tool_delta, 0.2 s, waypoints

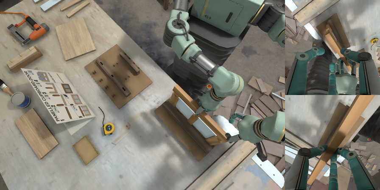R 240 818 219, -15 98 -12, 75 19 63, 11, tips 0 -23 146, 6 7 146, -4 7 147. L 329 722 110, -11 98 14, -77 0 -64, 48, tips 0 32 147, 28 -16 147, -27 -16 147. Base. Camera 1157, -4 94 34, 100 4 0

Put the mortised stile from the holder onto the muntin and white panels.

R500500500500500500514t500527485i471480472m530479471 L503499517497500500501t500500500i500500500m500500500 B500500500
